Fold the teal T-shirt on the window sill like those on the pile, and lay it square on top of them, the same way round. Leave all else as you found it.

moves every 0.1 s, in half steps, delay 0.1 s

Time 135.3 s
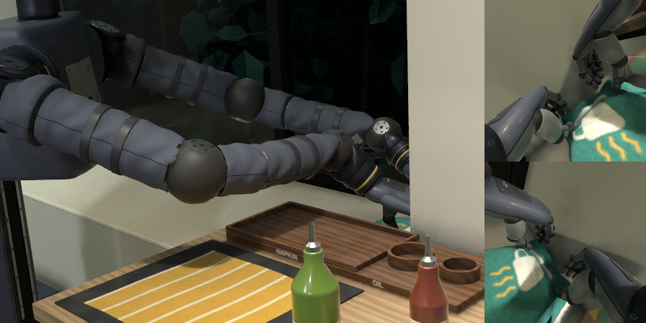C516 R567631583516598506595486471026t515526624i521567625m504568625r487568622l472570609e477577532 L586632604522593470446537575016t516466622i521436624m504434624r488436622l473433610e496581675

R500476500 L502476501
R498474499 L498478499t499512503
R498476499 L500476500
R500486500
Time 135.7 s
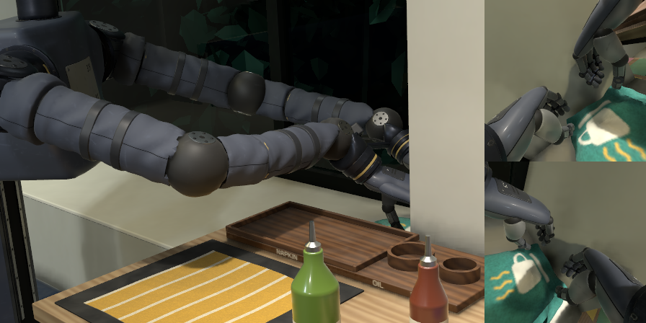C516 R567626584516598506595486471026t515526624i521567625m504568625r487568622l472570609e477574531 L586627604522593470446537575024t515472624i521433625m504433625r488432622l473430610e497577677

L499496502
hold
L500500500
R498498499
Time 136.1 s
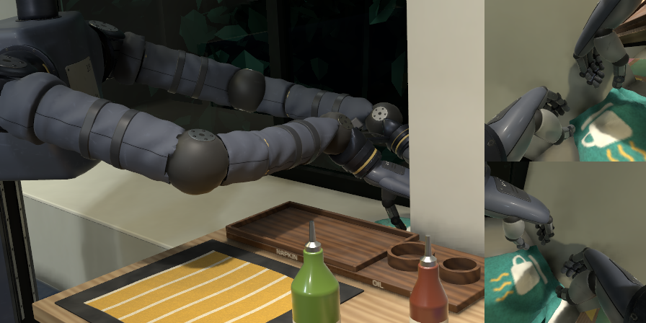C516 R567624583516599506595486471026t515526624i521567625m504568625r487568622l472570609e478573531 L586625604522593470446537575027t515475624i521432625m504432625r488431622l473429610e497576678

R496492501 L498492499
R492486504500498500500 L497486503
R486480508 L495478509
R480474508499498497500 L493472514502500501500
